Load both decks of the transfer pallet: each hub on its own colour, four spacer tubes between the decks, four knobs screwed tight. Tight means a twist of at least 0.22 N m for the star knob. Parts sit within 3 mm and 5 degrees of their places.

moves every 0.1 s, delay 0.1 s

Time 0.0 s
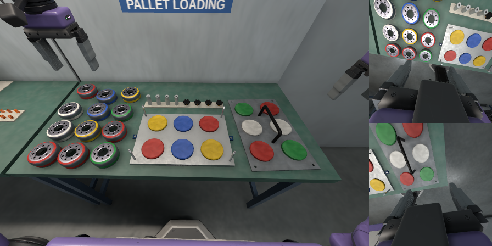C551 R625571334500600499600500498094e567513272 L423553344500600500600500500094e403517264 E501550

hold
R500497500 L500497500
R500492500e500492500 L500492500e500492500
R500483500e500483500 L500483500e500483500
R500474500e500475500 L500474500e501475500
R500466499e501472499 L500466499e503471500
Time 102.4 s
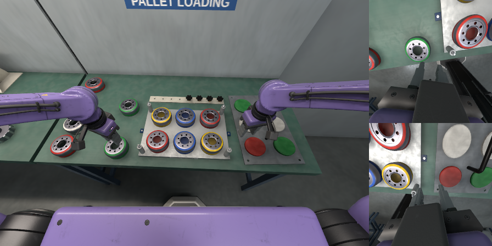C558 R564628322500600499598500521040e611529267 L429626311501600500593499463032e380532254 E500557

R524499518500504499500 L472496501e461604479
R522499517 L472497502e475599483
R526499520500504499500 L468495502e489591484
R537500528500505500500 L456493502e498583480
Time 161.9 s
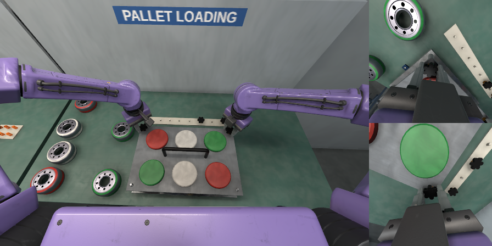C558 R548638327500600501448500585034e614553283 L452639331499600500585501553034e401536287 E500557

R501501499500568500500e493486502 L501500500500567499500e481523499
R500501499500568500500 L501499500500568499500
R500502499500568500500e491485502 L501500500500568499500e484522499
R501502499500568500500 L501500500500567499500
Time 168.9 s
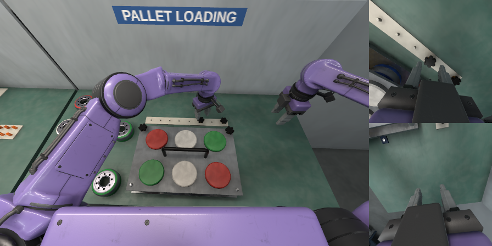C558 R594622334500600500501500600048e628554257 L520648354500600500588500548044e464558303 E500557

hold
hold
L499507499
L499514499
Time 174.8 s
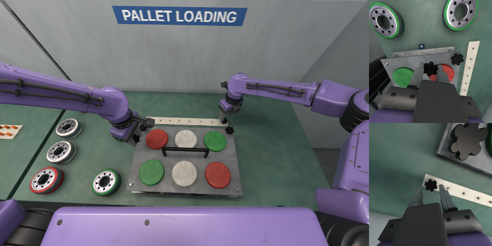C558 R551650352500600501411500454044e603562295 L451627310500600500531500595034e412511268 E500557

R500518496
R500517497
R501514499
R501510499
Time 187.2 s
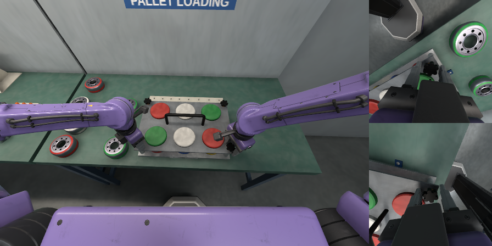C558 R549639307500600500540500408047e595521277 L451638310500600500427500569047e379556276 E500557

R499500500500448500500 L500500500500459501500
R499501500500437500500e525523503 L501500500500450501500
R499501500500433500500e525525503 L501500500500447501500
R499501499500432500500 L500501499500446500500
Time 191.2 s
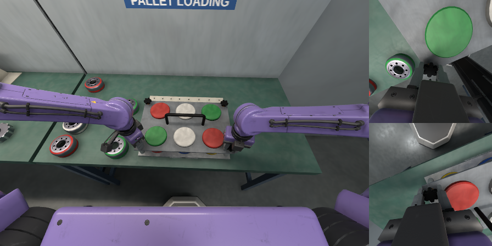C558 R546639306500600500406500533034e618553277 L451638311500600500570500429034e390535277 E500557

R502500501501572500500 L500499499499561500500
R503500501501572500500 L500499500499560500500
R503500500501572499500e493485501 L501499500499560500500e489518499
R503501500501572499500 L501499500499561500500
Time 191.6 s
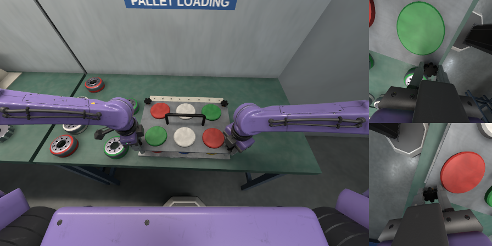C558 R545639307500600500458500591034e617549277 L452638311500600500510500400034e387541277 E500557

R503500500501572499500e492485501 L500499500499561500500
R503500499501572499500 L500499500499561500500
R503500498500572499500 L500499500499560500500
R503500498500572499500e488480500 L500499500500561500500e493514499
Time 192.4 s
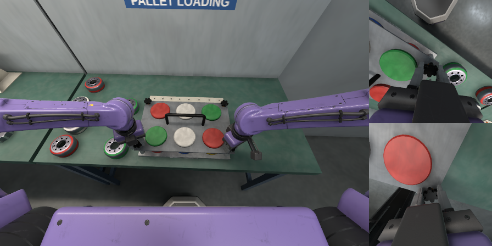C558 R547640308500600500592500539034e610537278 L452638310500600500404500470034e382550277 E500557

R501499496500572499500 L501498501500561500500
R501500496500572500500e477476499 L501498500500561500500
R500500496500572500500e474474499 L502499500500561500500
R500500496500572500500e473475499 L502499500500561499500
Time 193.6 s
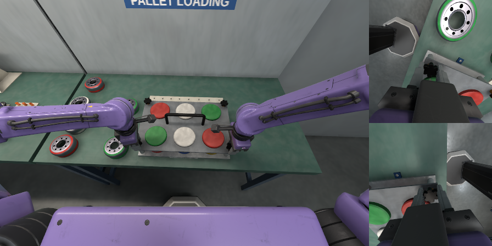C558 R548639306500600500503500400034e587517277 L450638310499600500477500597034e378558276 E500557

R499499499500500500514 L502499500500500500514
R499499499500500500513
hold
hold
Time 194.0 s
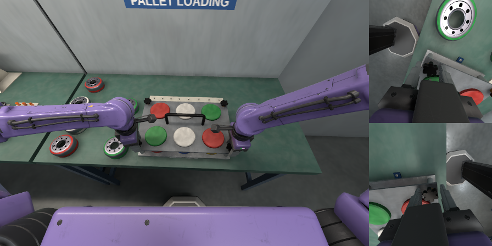C558 R548639306500600500503500400047e587517277 L451638310499600500478500598048e379558276 E500557

R500500500500497500500 L500500500499496499500
R500500500500479500500 L500500500500478500500
R500500499500458500500 L500500500500458500500
R500500499499441500500e530520503 L500500500500441500500e502493500
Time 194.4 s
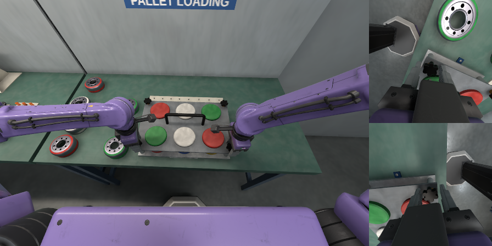C558 R548639306500600500508500400047e588517277 L451638310500600500472500596048e379558276 E500557

R500500500499434500500 L500500500500434500500
R500500500499432500500e534526503 L500499500500432500500
R499500500500431500500 L499500500500431500500
R500500500500431500500e529526501 L499500500500431500500e504489501
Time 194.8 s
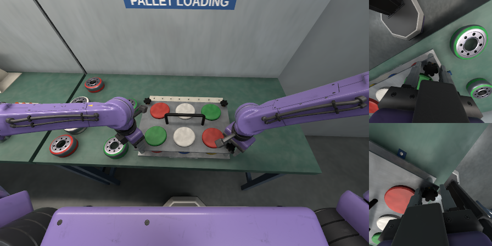C558 R548639307501600499570499428047e597524278 L451638310500600500418500557048e379555276 E500557

R500500500500431500500 L500500500500431501500
R500500500499432500500e523525500 L500500500500431501500e505489502
R499501500499431500500 L500500500500431501500
R499500500499431500500 L499500499500431500500
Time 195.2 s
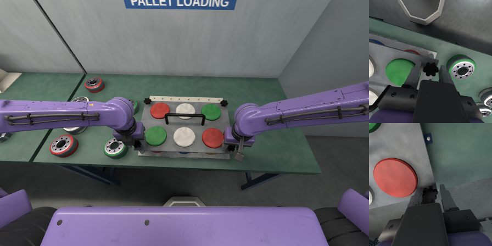C558 R547639307501600500600499497047e605532278 L452638310500600499401500483048e381551277 E500557

R500500500500431500500e517521499 L500500499500432500500e506486501
R500499500500431500500 L500500499500432500500
R501500500500432500500e515521499 L500500499500432501500e507486501
R501500500500432500500 L500500500500431500500
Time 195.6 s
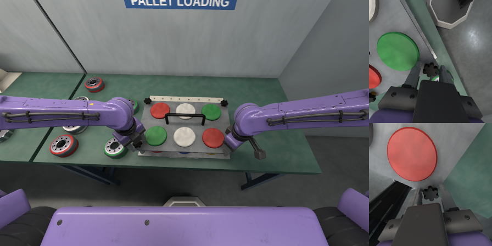C558 R547639308501600500573499568047e611539278 L452638311500600499441500419048e383547277 E500557

R500500501500432500500e512519498 L500500500500431500500
R500500500500431500500 L500500500500431500500
R500500500499431500500e509517499 L501500500500431501500e513480502
R500500500500431500500 L500499500500431501500
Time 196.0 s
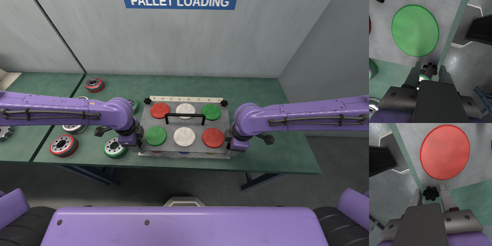C558 R546639307501600501506499600047e615545277 L451638311500600500514500401048e386541277 E500557

R500500500500431500500 L500500500500431500500
R500500500500431500500e507514499 L500500500500431500500e516479500
R498500499500431500500 L500500500500431500500
R499500500500431499500 L499499500500431500500e520478500
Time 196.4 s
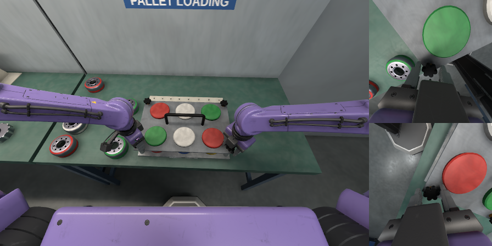C558 R546639307500600501434500575047e617549277 L450638311500600500579500439048e391534277 E500557

R500500500500431500500 L500499500500431500500
R500499500500431500500e505513498 L500499500500431500500e524476498
R498500498499433501500 L499499499500433500500
R499499499500441500500 L498499499500441500500e524480498
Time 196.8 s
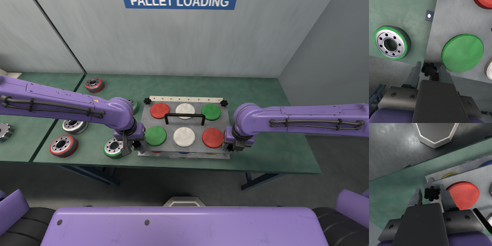C558 R546639306500600501400500508047e618553277 L450638311500600500599500512048e398526277 E500557

R500500500500452500500 L499499500500453500500
R501500500500469500500 L500500500500470500500
hold
R500500500
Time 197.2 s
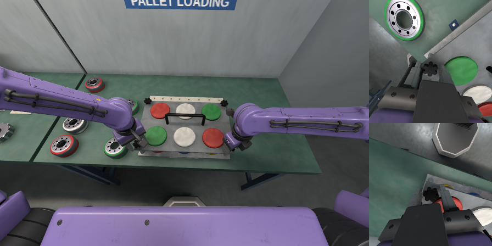C558 R547639306500600501412500452047e620556276 L450638310500600500576500565048e406521277 E500557

R499500500500499500474 L500500500500499500473
hold
hold
hold
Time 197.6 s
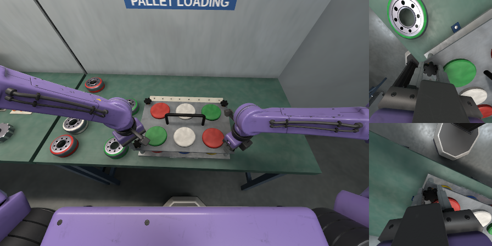C558 R547640306500600500415500447034e620556276 L450638310500600500573500568034e407520277 E500557

R500500500500504500500 L501500500500504500500
R501500500500523500500e500499500 L501500500500522500500e487509501
R501500500500545500500 L501500500500544500500
R501500500500562500500 L500500500500561500500e470524502
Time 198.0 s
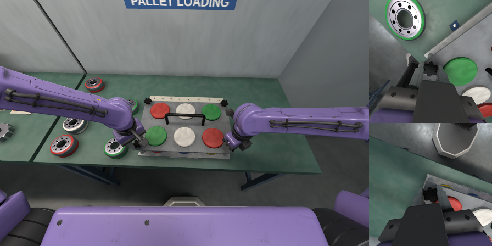C558 R547639306500600500409500458034e620556276 L450638310500600500581500559034e406521277 E500557

R501500501500570500500 L500500500500570500500
R501500501500572500500e495489502 L500500500500572500500e470528500
R501500501501573500500 L500499500500572500500
R502500501501573500500e495489501 L501500500500572500500e476527500
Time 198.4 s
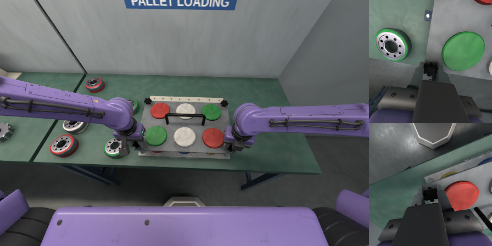C558 R546639306500600500405500532034e619552277 L450638311500600500599500487034e397528278 E500557

R502500501501573500500 L501500500500572500500
R502500501501573500500e494487501 L501500500500572500500e481525500
R503500500501573499500 L502500500499572500500
R503500500501573499500e492485501 L502500500499572500500e485522500
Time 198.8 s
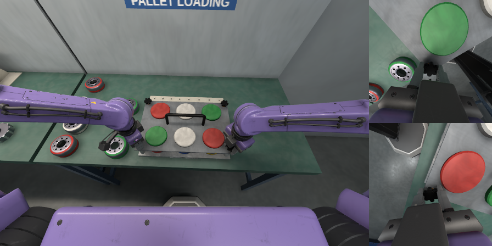C558 R546640307500600500459500591034e617548277 L451638311500600500559500420034e390536277 E500557

R503500500501573499500 L502500500499572499500
R502500499501573499500e490483501 L502500500499572499500
R502500499501573499500 L502500500499572500500
R502500498500573499500 L502499500499572500500e489518499
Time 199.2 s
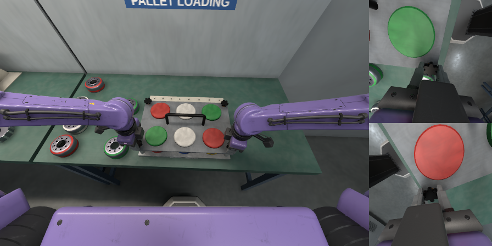C558 R546639308500600500538500592034e614543277 L452638311500600500483500402034e385543277 E500557

R502500498500573499500e486478501 L502499500499572500500
R501500498500573499500 L502499499499572500500
R501500497500573499500e482477501 L502499499499572500500
R501500497500573499500 L502500499499572500500
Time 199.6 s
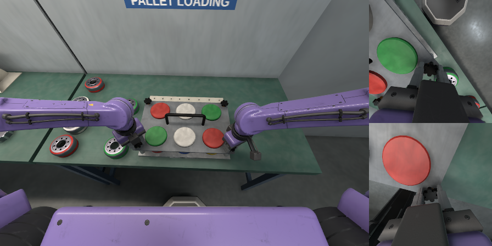C558 R547639308500600500593500536034e610537278 L452638310500600500417500444034e382549277 E500557

R500500497500573499500e478476501 L501500499499572500500
R500500497500574499500 L501499499499572500500
R500500497500574500500e473474500 L501499499499572500500e496513500
R500500497500573500500 L501500499500572500500
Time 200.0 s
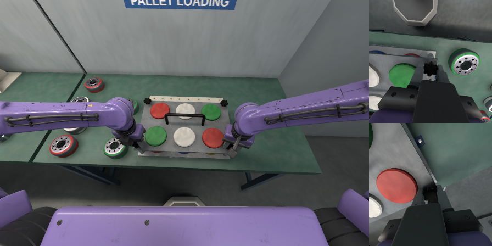C558 R548639308500600500590500456034e603529278 L451638310500600500402500522034e380553276 E500557

R500500497500573500500e468474498 L501500499500572500500
R499500497500573500500 L501500499500572500500
R499500497500570500500e450469495 L501500499500569500500
R499499498500551500500 L501500499500550500500
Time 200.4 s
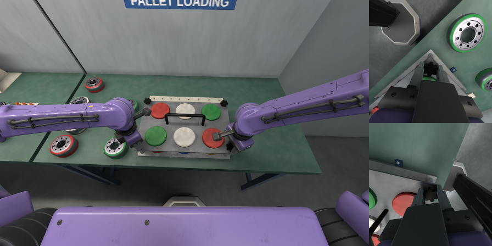C558 R548640307500600500530500404034e593521277 L451638309499600500448500585034e379557276 E500557

L500499499499528500500
hold
hold
hold
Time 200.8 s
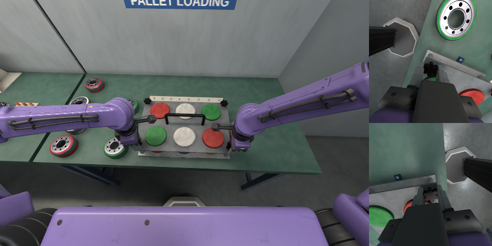C558 R548640306500600500496500400034e583515276 L450638309500600500479500598034e378558276 E500557

hold
R499499499500500500514 L500499499500500500515
L500499499500500500513
hold
hold
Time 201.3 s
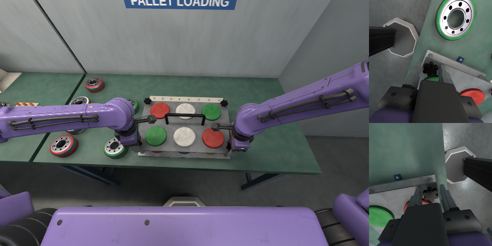C558 R548639306500600500495500400048e583515276 L450638309500600500480500598047e378558276 E500557

R500501500500488500500 L500501500499489500500
R500501500500468500500 L500501501499468500500e501498501
R500500500500448500500 L500501500500449500500
R500500500500437500500e532519504 L500500500500437500500
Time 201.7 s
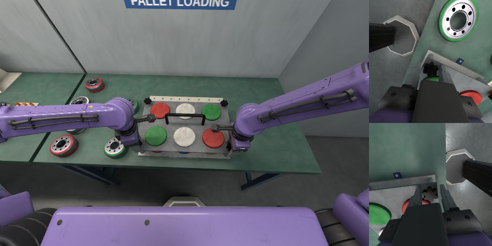C558 R548640306500600500507500400048e584516276 L451638309500600499469500595047e379558276 E500557

R501500500500433499500e534522504 L500499500500433500500
R499501499500432500500 L499499500500432500500
R498501499500431500500e532526503 L498500500500431500500e504490501
R499501499499431500500 L499501500500431501500
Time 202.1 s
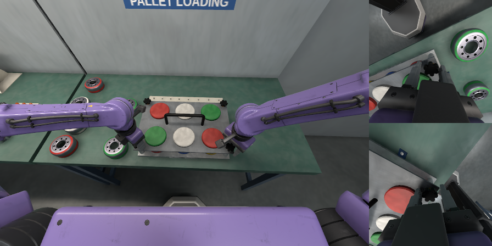C558 R548640307500600500571500429048e594522278 L451638310500600499414500551047e379555276 E500557

R501501499499431500500e527526501 L501501500500431501500e505490502
R500500499499431500500 L501500500500431501500
R499500500500431500500e523525500 L499500499500431500500
R499499500500431500500 L499500500500431500500
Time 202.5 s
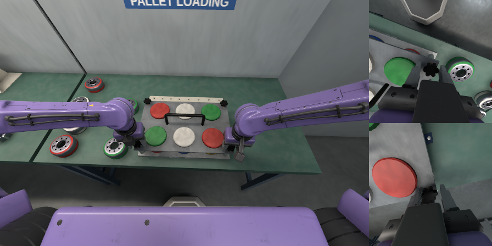C558 R547640307500600499600499499048e603530278 L452638310500600499403500476047e380552277 E500557

R499500500500431500500e519523499 L500500500500431500500e507486502
R501499500500431500500 L501500500500431501500
R501500500500432500500e515521499 L501499500500431501500e508485502
R501500500500432500500 L500499500500431501500
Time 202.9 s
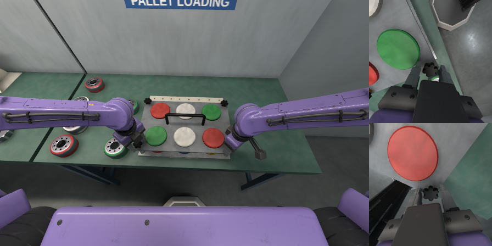C558 R547640307501600500572500569048e610537278 L452638311500600500447500415047e383547277 E500557

R500500501500432500500e512519499 L499500500500431500500
R499500501500431499500 L499500500500431500500
R499500500500431499500e509518500 L499500500500431500500e511482500
R500500500500431500500 L500499500500432500500
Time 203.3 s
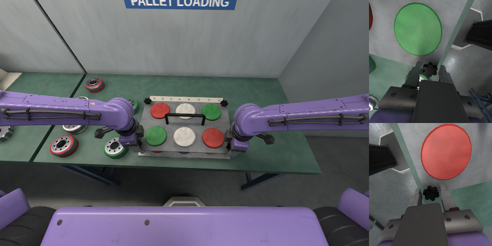C558 R546640307501600500504500600048e614543277 L451638311500600500522500402047e386541277 E500557

R500500500500431500500 L500499500500432500500e514481500
R500500500500431500500 L501500499500431500500
R498500499499431500500 L500500499500431500500e518479501
R498499500500431500500e507514498 L498500499500431500500
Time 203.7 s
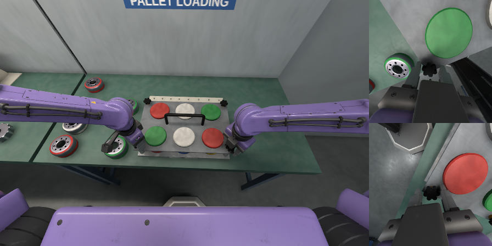C558 R546640307501600501433500574048e616548277 L450638311500600500583500445047e390535277 E500557

R499499500500431500500 L499500500500431500500
R499500500499431501500 L500500500500431500500e525476499
R497500499499436500500 L500499500500437500500
R498501500500446500500 L498499500500446500500e522481498
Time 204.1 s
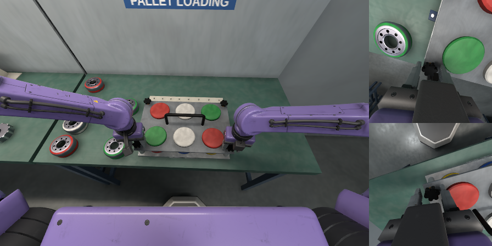C558 R546640306500600501400500506048e618552277 L450638311500600500598500519047e397527277 E500557

R500501500500461500500 L499500501500461500500
hold
R501500500500490500500 L501500500500490500500
hold
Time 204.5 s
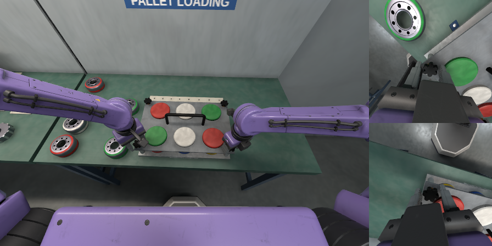C558 R547640306500600500410500457048e619554277 L450638310500600500576500565047e404522277 E500557

R499499499500499500473 L499500500500499500474
hold
R500500500 L500500500
hold
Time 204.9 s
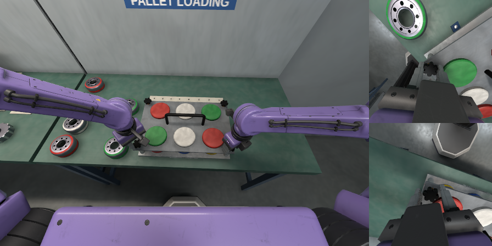C558 R547640306500600500411500454048e619554277 L450638310500600500574500567034e405521277 E500557

hold
R500500500
hold
hold
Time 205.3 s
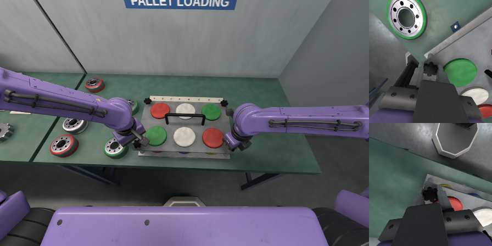C558 R547640306500600500411500454034e619555277 L450638310500600500574500567034e405521277 E500557

R501500500500512500500e501500499 L500500500500513500500
R501500500500534500500 L500500500500534500500
R501500499500555500500e498494500 L500500500500554500500e474521501
R501500499500567500500 L500500500500566500500
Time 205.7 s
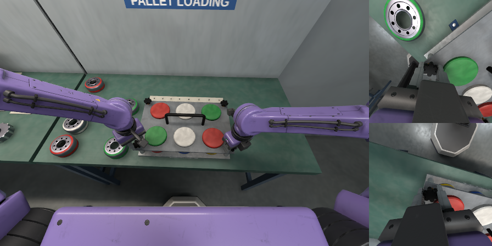C558 R547640306500600500406500465034e619554277 L450638310500600500582500557034e403523277 E500557

R501499499501572500500 L500500501500570500500e471528501
R501499499501573500500 L500499501500571500500
R502499499501574500500e495487500 L500499501500571500500e476527500
R502499499501574500500 L501499501500572500500
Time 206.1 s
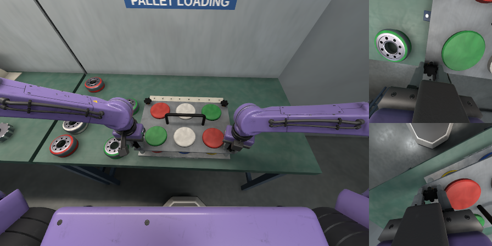C558 R546640306500600500408500539034e618550277 L450638311500600500599500485034e394531277 E500557

R502499499501574500500e494487500 L501499501500572500500e481525501
R502499499501573500500 L501499501500572499500
R502499499501573500500e492484500 L501499501499572499500
R502499499501573499500 L501499501499572500500
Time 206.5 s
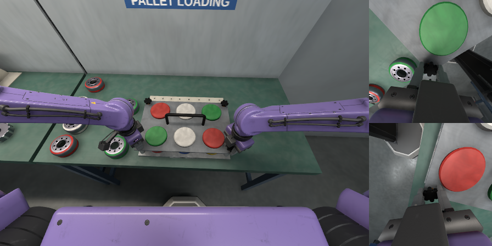C558 R546640307500600500466500594034e616546277 L451638311500600500558500418034e388539277 E500557

R502499499501574499500e489482501 L501499501499571500500e489520500
R502500498501574499500 L502499501499571500500
R501500498501574499500 L502499500499571500500
R502500498500574499500e484478501 L501499500499572500500e492517499
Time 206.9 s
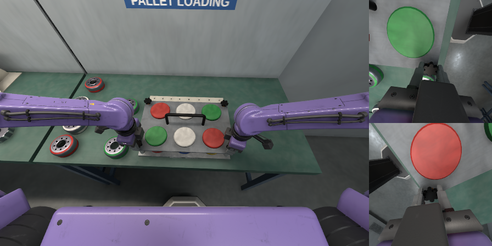C558 R546640308500600500545500589034e612541278 L452638311500600500481500402034e384545277 E500557

R501500498500574499500 L501499500499572500500
R501500498500574499500e481478501 L501500500499572500500
R501500498500574499500 L501500500499572500500
R501500498500574499500e477475500 L501500500499572500500e495515500
